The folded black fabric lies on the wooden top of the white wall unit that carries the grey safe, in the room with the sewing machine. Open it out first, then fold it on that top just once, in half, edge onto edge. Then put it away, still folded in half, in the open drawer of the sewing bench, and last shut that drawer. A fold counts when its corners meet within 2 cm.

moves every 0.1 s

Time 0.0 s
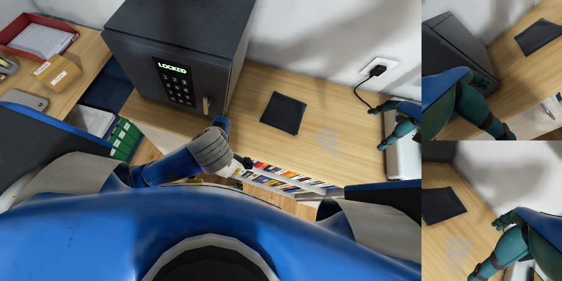C569 R623609303500600500516500599096t515488623i521606624m504606625e618497227 L507625300500600500484500401096t515512623i521394624m504394625e437626264

R499498499 L499499499
B498496498
B494486493
B489473487
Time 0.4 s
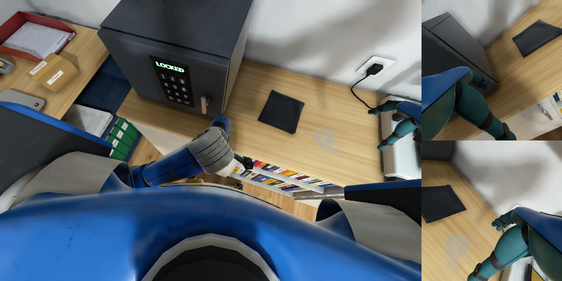C569 R624608303501600499516500599096t515488623i521606624m504606625e620497227 L509625299501600499484499401096t515512623i521394624m504394625e439626263

B484460480
B479451475
B477446473
B476445473
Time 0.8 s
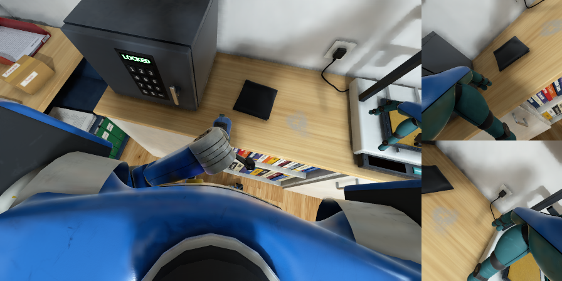C569 R624609303500600500516500599096t515488623i521606624m504606625e616497229 L509625300500600500484500401096t515512623i521394624m504394625e436626265

B477448474
B481457477
B485466482
B490478488
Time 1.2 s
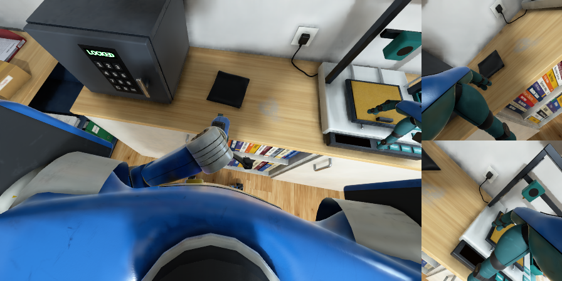C568 R621609304499600500516500599096t515488623i521606624m504606625e614497230 L506625301499600500484500401096t515512623i521394624m504394625e433626265

hold
hold
hold
hold
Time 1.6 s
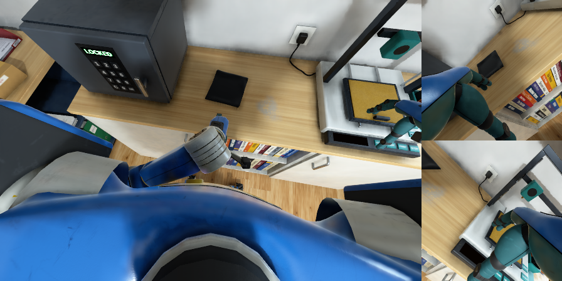C569 R622608303500600500516500599096t515488623i521606624m504606625e618496227 L506625300500600500484500401096t515512623i521394624m504394625e436626263

hold
hold
hold
hold
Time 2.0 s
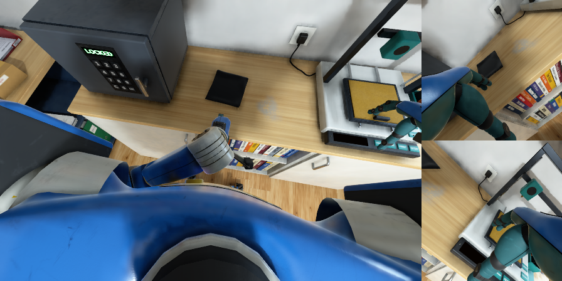C569 R623609303500600500516500599096t515488623i521606624m504606625e618497227 L507625300500600500484500401096t515512623i521394624m504394625e437626264

hold
hold
hold
hold
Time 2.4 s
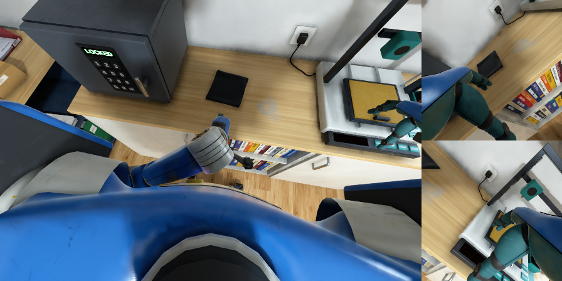C569 R623609303500600500516500599096t515488623i521606624m504606625e618497227 L507625300500600500484500401096t515512623i521394624m504394625e437626264

Re502503497
hold
Re504507492
Re505508491
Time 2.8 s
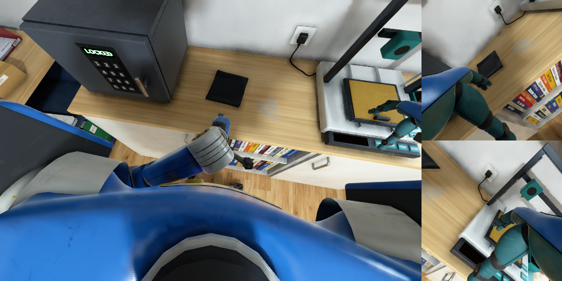C569 R623609303500600500516500599096t515488623i521606624m504606625e619498225 L507625300500600500484500401096t515512623i521394624m504394625e437626264

Re506509490
Re505509491
Re505510490 L499499499
R496499501500499500500t500510501i500490501m500489500 L499499501t500490501i500510501m500511500
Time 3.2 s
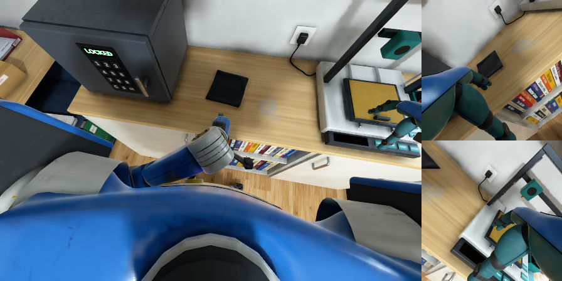C569 R623609303500600500516500599096t515488623i521605624m504606625e621501221 L508625300500600500484500401096t515512623i521395624m504394625e438626264

R490500504500496500500t500512501i500488501m500488500e506508499 L498499504501502500500t500489501i500512501m500512500
R482502509500492500500t500513501i500487500m500488500 L497500508501504499500t500487501i500513500m500512500
R470504516500487500500t500512500i500489500m500488500 L495500514502506499500t500488500i500511500m500512500e492500495
R462505520500483500500t500512500i500488500m500488500 L495501518502507499500t500488500i500512500m500512500e492501492
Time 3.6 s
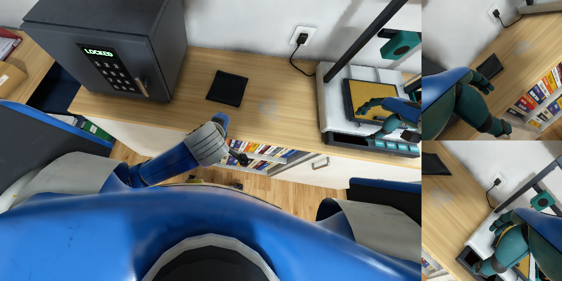C569 R614611308500600500503500600067t515505625i521587625m504588625e624506223 L507625305500600501478502402067t515495625i521413625m504412625e435626264

R458506522500480500500t500512500i500488500m500488500 L494501520503508499500t500488500i500512500m500512500e489499498
R457506524501479500500t500511500i500490500m500489500 L494501521503509499500t500489500i500511500m500512500
R456507524501479500500i500496500m500497500 L494501522503509499500t500491500i500505500m500505500
R456506524501480500500t500500499i500497500m500497500 L495501522503509498500t500498500i500503500m500504500
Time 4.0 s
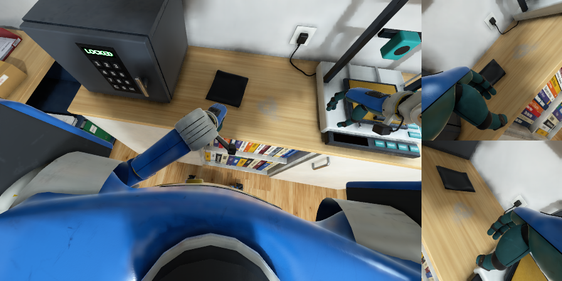C569 R597614318500600500474500597045t515517625i521577625m504578625e633524227 L505626314502600505466505406043t515482625i521424625m504423625e430625265

R457506524500480500500t500503499i500496499m500497499 L495501521503509498500t500498500m500502500
R456507524500479499500t501516497i500488498m500492498e508564529 L493501521504508498500t500497499i500505499m500503499
R456508524501479499500t500503500i500498500m500499500 L491501520503507499500t500498500i500501500m500501500e480493508
R456509524501480500500t500497501i500504501 L488502517503506499500e479491505
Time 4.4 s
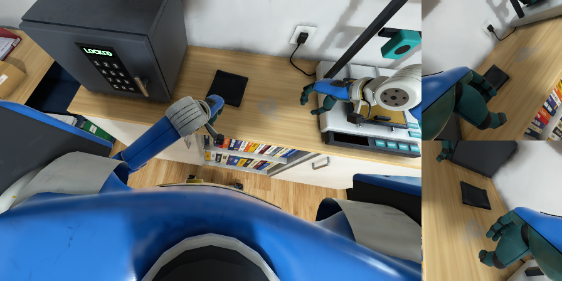C569 R580617328500600500448500585033t516524623i521570625m504574625e636550237 L502627322504600509456510411039t515480624i521427625m504426625e422623268

R457511524500480500500 L485502513502504499500
R457513524500480500500 L481504509502502499500
R457513524501480500500 L480502509502501499500
R457514524501479500500 L479503508501501499500
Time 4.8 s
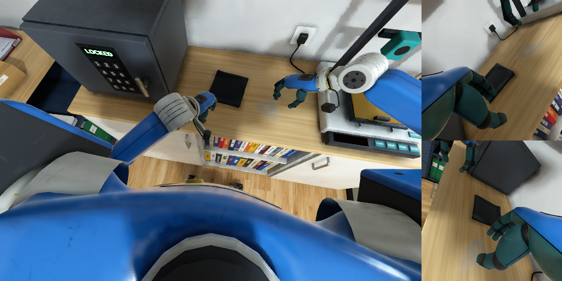C569 R563623338500600500426500567041t515519624i521575625m504575625e631567255 L496629327506599511453513413040t515481625i521426625m504426625e414619267

R458514524500479500500 L480503508501501499500
R458513524500480500500 L480503508502501499500
R458513524500480500500 L479503509
R458514524501480500500 L479503508501500499500
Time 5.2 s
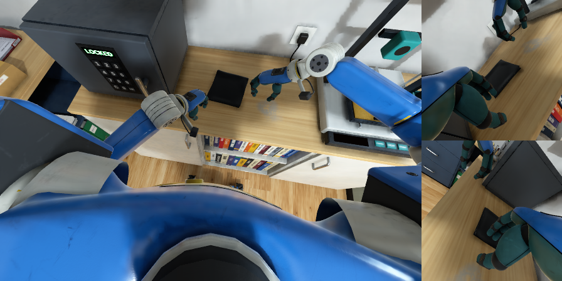C569 R546630348500600500409500542041t515519624i521575625m504575625e620577273 L488630330507599513452514413040t515480625i521426625m504426625e406616264

R458514524501480500500 L480503508501501499500
R458514524501480500500 L480503508502501499500
R458515524500480500500 L480502508502501499500
R457517523500480500500 L480502507502500499500
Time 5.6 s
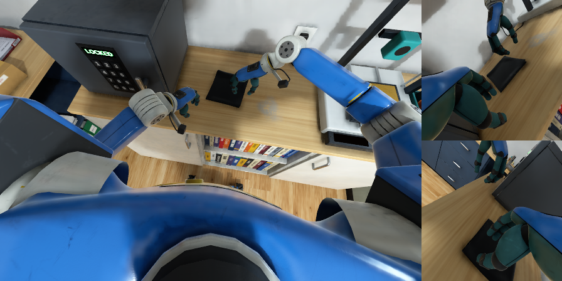C569 R529636358500600499401500515041t515519624i521575625m504575625e604582289 L480632334508599515451517414040t515480625i521426625m504426625e399612260

R455520524501480500500 L480502506502500499500
R455522523501480500500 L481502506502500499500
R456523522501481500500 L482502505502500499500
R462521518501484500500 L485501504502500499500
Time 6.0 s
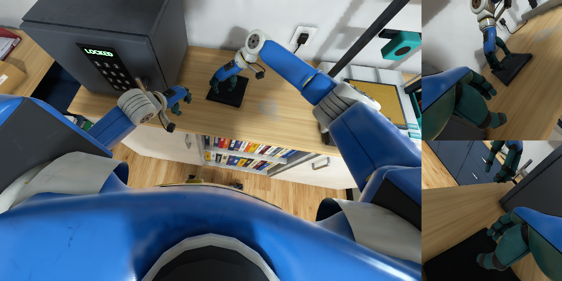C569 R511646367500600499401499487041t515519624i521575625m504575625e578584303 L473633336510598517452520415040t515480625i521426625m504426625e393607256

R473516513501488500500e445489519 L489501502
R484509508501493500500 L494499501
L498499499
hold
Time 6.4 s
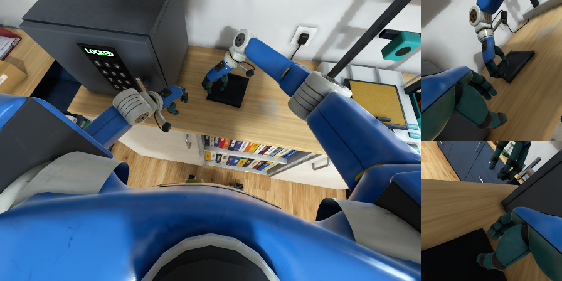C569 R505650370500600500402500478041t515519624i521575625m504575625e563581308 L470634337510598518452520415040t515480625i521426625m504426625e391605255

hold
hold
hold
hold
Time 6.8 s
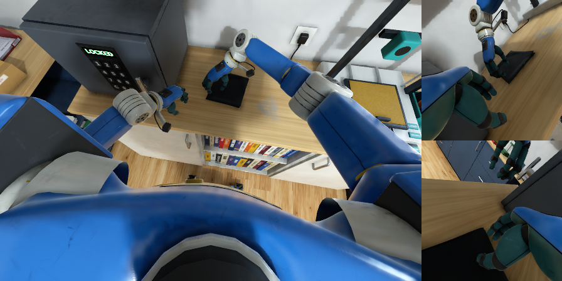C569 R505650370499600500402500479041t515519624i521575625m504575625e563581308 L470634337510598518452520415040t515480625i521426625m504426625e391605255

R500498498 L501498499
R501497497 L502497498
hold
hold
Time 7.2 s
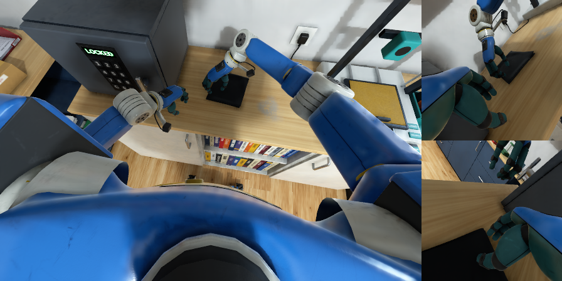C569 R505649370500600500402500479041t515519624i521575625m504575625e564581308 L470633337510598518452520415040t515480625i521426625m504426625e391606255

hold
hold
R501502498500499500500
R502506498
R502508497
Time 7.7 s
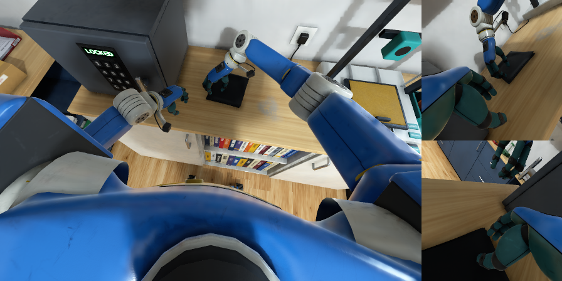C569 R505651370500600500402500478041t515519624i521575625m504575625e563581308 L471633337510598518452520415040t515480625i521426625m504426625e391606255

R503508497500500499500
hold
hold
hold
hold
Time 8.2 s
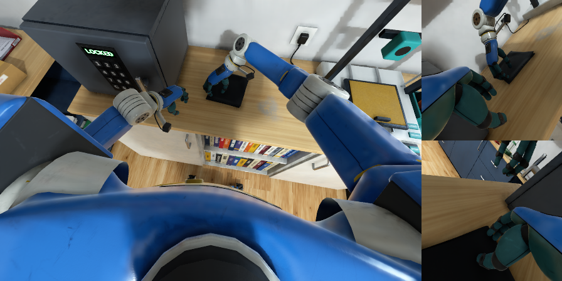C569 R506653369501600500402501478041t515519624i521575625m504575625e562582307 L471633337510598518452520415040t515480625i521426625m504426625e391606255

R501500499
Rt500501500i500499500
R500500498t500505500i500497500m500499500
R500500498t500503500m500497500
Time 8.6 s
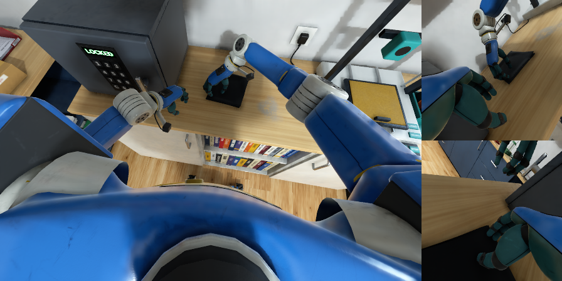C569 R506654369501600500402501478037t515522624i521573625m504575625e562582307 L471633337510598518452520415040t515480625i521426625m504426625e391606255

R501501498t500505500i500497500m500498500
Ri500496500m500496500
Rm500495500
Ri500498500m500499500
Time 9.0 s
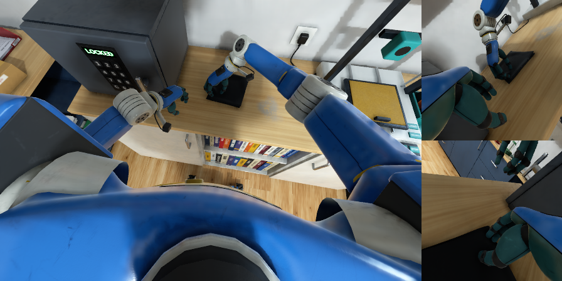C569 R506654369500600500402500478030t516525624i521569625m504570625e561582307 L471633337510598518452520415040t515480625i521426625m504426625e391606255

R501500499t500507499i500495499m500499500
Rt500512497i500492498m500497499
hold
R501500499t500505499
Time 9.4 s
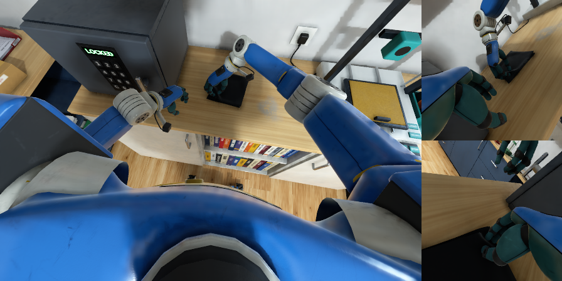C569 R506655369500600500402500478014t516536622i521562624m504568624e561582307 L471633337510598518452520415040t515480625i521426625m504426625e391606255

Rt500499501i500500501
Rt500496502i500502501m500500501
R501500498m500500501
Rm500499501
hold
Ri500499500
R502501499t500501500m500499500
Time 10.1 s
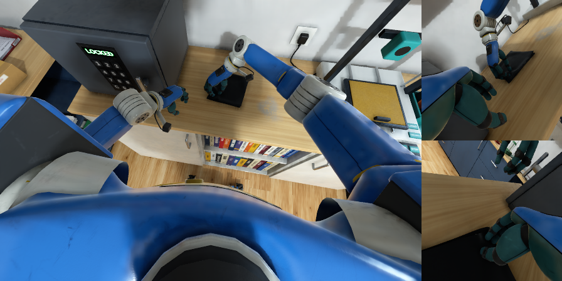C569 R506655369500600500402500478017t515532624i521562624m504566625e561582308 L471633337510598518452520415040t515480625i521426625m504426625e391606255

Rt500502499i500498500
Rt500507498i500496499m500497499
R502500499t501510497i500494498m500496499
hold
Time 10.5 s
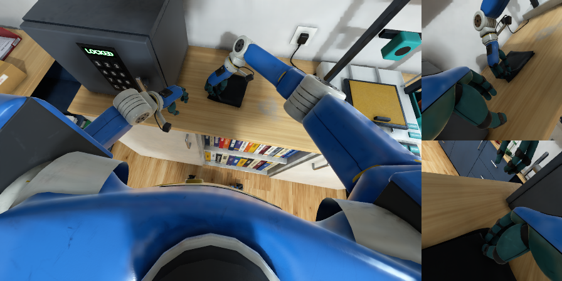C569 R506655369500600500402500478005t516540622i521557623m504563623e560582307 L471633337510598518452520415040t515480625i521426625m504426625e391606255

hold
R501500498i500498500
hold
Rt500502500m500499501
Ri500498500m500499501
Rt500503500m500498501
R502501499t500503499i500497499m500498500
Rt500503499i500496499m500498500
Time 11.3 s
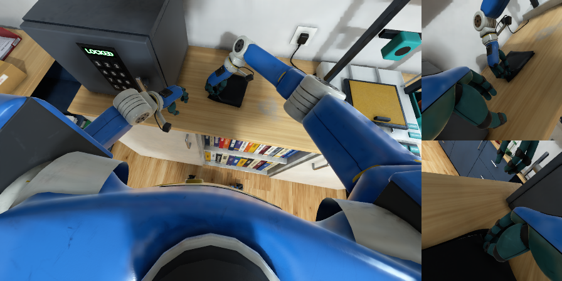C569 R506655370500600500402500478000t516543621i521556624m504560624e560582308 L471633337510598518452520415040t515480625i521426625m504426625e391606255

Rt501504499m500498500
hold
Ri499496499
R502500498m500499500
hold
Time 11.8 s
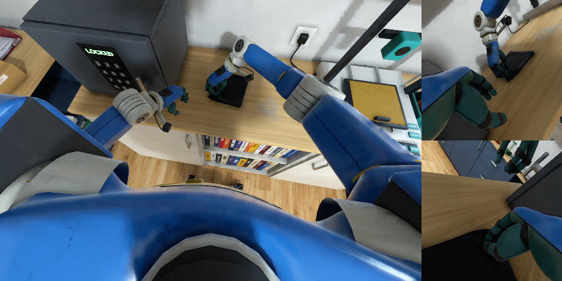C569 R506655370500600500402500478000t516543622i521555624m504558623e560582308 L471633337510598518452520415040t515480625i521426625m504426625e391606255

Rt501505498
Ri500495498m500499500
R502497499
R504495500
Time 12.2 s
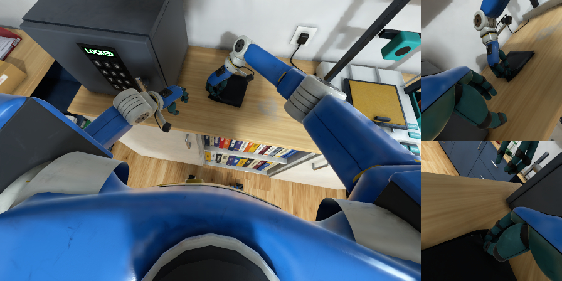C569 R506655369501600500402501478000t516543622i521555624m504557623e561582307 L471633337510598518452520415040t515480625i521426625m504426625e391606255

R506491501
R507484501
R507479502
R509478503
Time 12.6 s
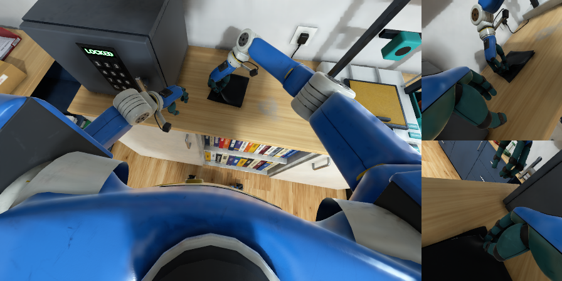C569 R509649371501600500402501478000t516544622i521555624m504557623e564581308 L471633337510598518452520415040t515480625i521426625m504426625e391606255

R507481502
R506485501
R503491500
hold
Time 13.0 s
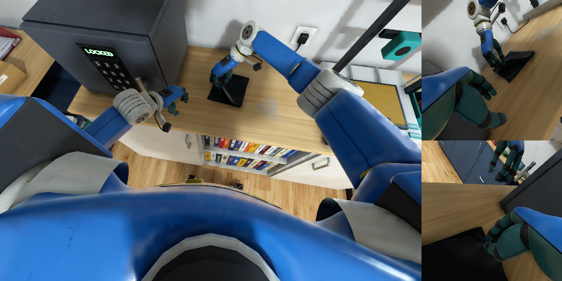C569 R510644372501600500402501478000t516544622i521555624m504557623e567579308 L470633337510598518452520415040t515480625i521426625m504426625e391606255

hold
hold
R504491500500501502500 L501499498499499497500
R507483501499503504500 L503499497498499494500
R513470504499505507500 L505498496496498490500
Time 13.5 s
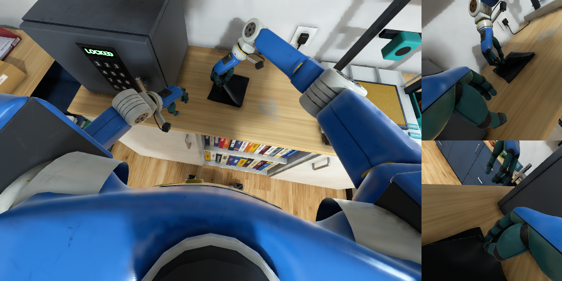C569 R512641372498600500402498480000t516544622i521555624m504557623e570578308 L471633337514598516453521414040t515480625i521426625m504426625e391606254

R517460505499507510500 L507498495495497487500
R522453504499508512500 L508499495494496484500
R524452500499508512500e536494491 L509500494493495484500
R527454493499507512500e540495486 L510499494494496485500
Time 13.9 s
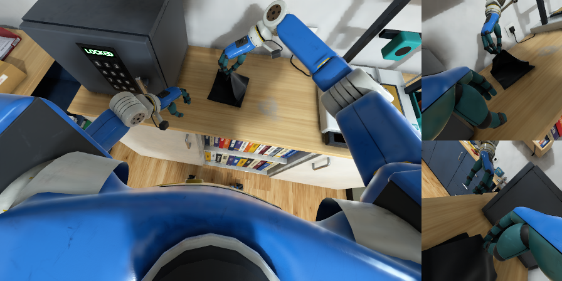C569 R519624374483599499402483490000t516544621i521555624m504557623e582576306 L474633335533594510462522410040t515480625i521426625m504426625e392607249

R530456487499507511500 L511500494494496485500
R532456484500507511500 L511501494495497486500
R531457483500507510500 L512501494495497486500
R531457482500507510500 L512501494495497486500
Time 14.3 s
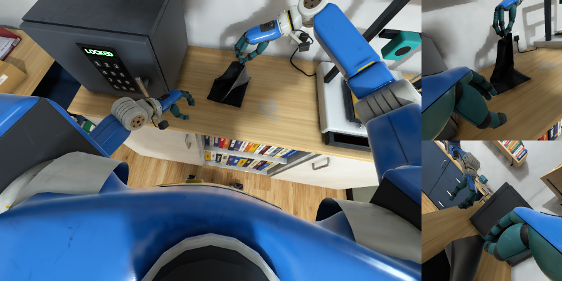C569 R530607369469595501405469500000t516544621i521555624m504557623e599576297 L479634333551586505471522407040t515480625i521426625m504426625e394608245

R532457482500507510500 L512501495494496486500
R531457482500507511500 L512502494494496486500
R528456482500507510500t501504499e528494475 L512502494494496486500
R522455481500507509500e525492476 L513503495494496486500
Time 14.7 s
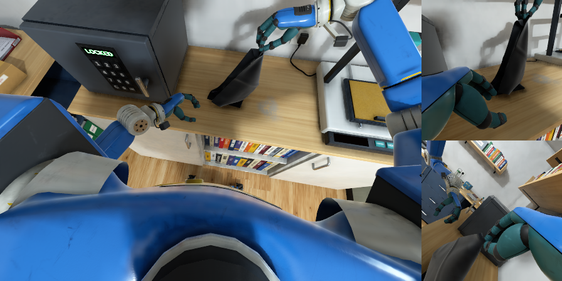C569 R542589362456590506411456509000t515544621i521555624m504557623e612575286 L485634331567575501480519404040t515480625i521426625m504426625e397611241

R516452481501508509500e522491478 L514503495494496485500
R510451481501509508500e519492479 L515504495494496484500
R506451481501509507500e518490480 L516504496493496484500
R502459479501509505500m500499500e518489478 L516504496493496484500
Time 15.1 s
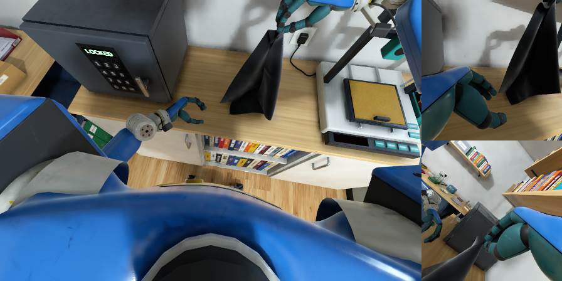C569 R546570356448585513418447519000t515544622i521555624m504557623e620571277 L491636329581558499489513401040t515480625i521426625m504426625e401613238

R501471475500510502500 L517504497494496484500
R498493470497510497500 L518505497494496484500
R496512466496511492500 L519505498494496485500
R494525465495511488500 L518505498494497486500
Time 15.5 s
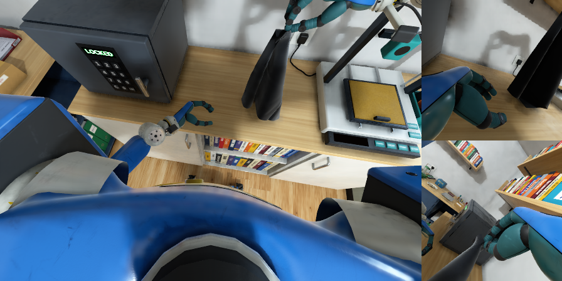C569 R546566345453587518420450533000t515544622i521555624m504556623e628566265 L499637329592539500497506400040t515480625i521426625m504426625e405616238

R494529466494511487500 L517504497495497487500
R494524473495508490500 L512503498496498490500
R496516481497505493500 L508502499497498493500
R498508491
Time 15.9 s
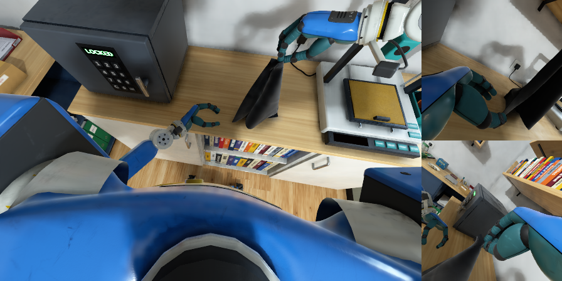C569 R545576334469593517418464545000t515544622i521555624m504556623e633558256 L505638329597525501501500400040t515480625i521426625m504426625e405616242

R499502497499501499500
L500499499
hold
hold
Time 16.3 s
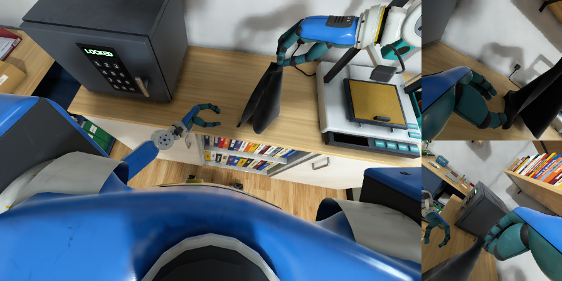C569 R545577333470594517418465546000t515544622i521555624m504556623e633558256 L505639328597524501501500400040t515480625i521426625m504426625e405616242

hold
hold
R497499499 L498499499
hold
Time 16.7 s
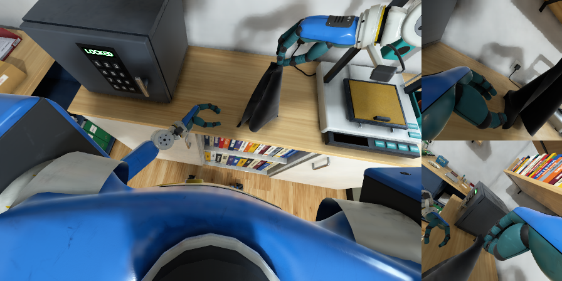C569 R545577333470594517418465546000t515544622i521555624m504556623e633558256 L505639328597524501501500400040t515480625i521426625m504426625e405616242

hold
hold
R502500493
R505503486e504492485
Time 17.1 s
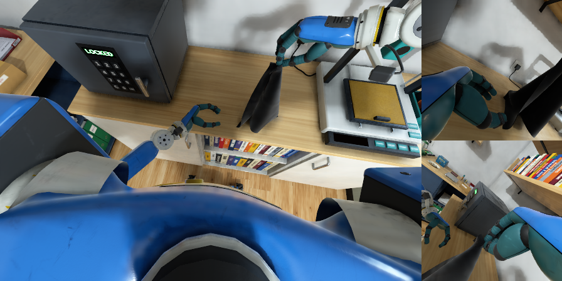C569 R545577332470594517418465546000t515544622i521555624m504556623e633558255 L505639328597524501501500400040t515480625i521426625m504426625e405616242

R510506476500500499500 L499498499
R513508468
R515510463
R515510463
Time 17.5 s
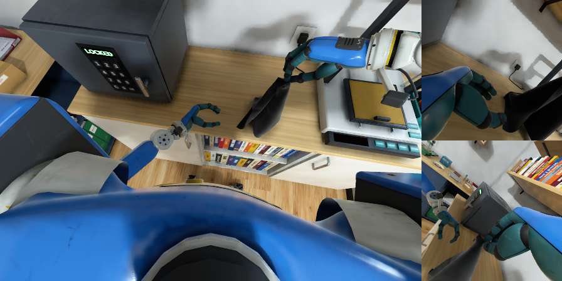C569 R550581321470594517418466546000t515544622i521555624m504556623e636552240 L505638328597524501501500400040t515480625i521426625m504426625e405616242

R511508471
R507505480
R503502491
hold
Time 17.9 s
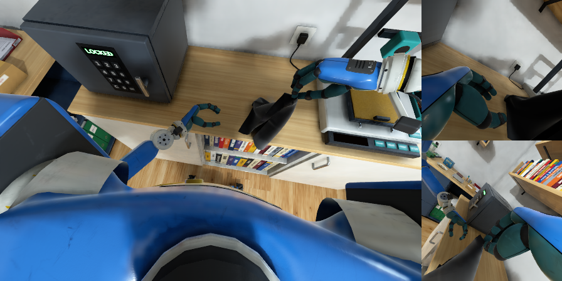C569 R554583313470594517418466546000t515544622i521555624m504556623e636547230 L505638329597524501501500400040t515480625i521426625m504426625e405616242

R499499499
hold
hold
hold
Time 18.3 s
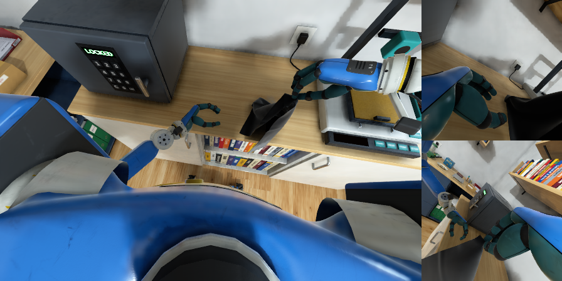C569 R554584313470594517418466546000t515544622i521555624m504556623e636547229 L505638329597524501501500400040t515480625i521426625m504426625e405616242

L499499499
hold
hold
hold
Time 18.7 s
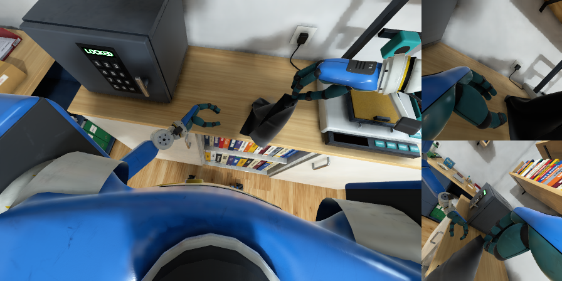C569 R554584313470594517418466546000t515544622i521555624m504556623e636547229 L505639329597524501501500400040t515480625i521426625m504426625e405616242

hold
hold
hold
hold
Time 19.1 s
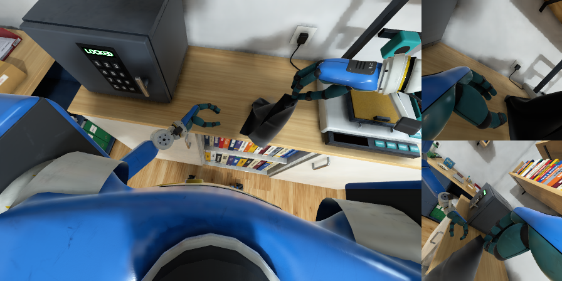C569 R554583313470594517418466546000t515544622i521555624m504556623e636547229 L505638329597524501501500400040t515480625i521426625m504426625e405616242

hold
hold
hold
hold
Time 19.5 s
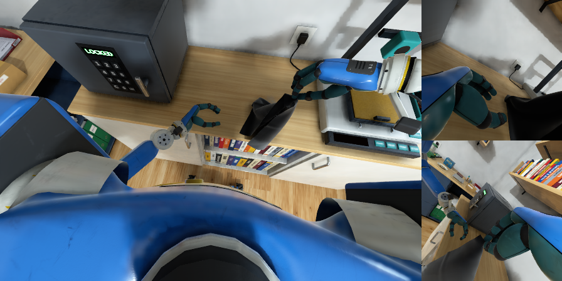C569 R554584313470594517418466546000t515544622i521555624m504556623e636547229 L505639329597524501501500400040t515480625i521426625m504426625e405616242

hold
hold
hold
hold
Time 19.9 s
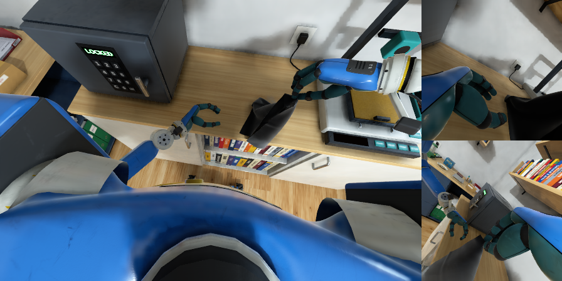C569 R554584313470594517418466546000t515544622i521555624m504556623e636547229 L505639329597524501501500400040t515480625i521426625m504426625e405616242

hold
hold
hold
hold
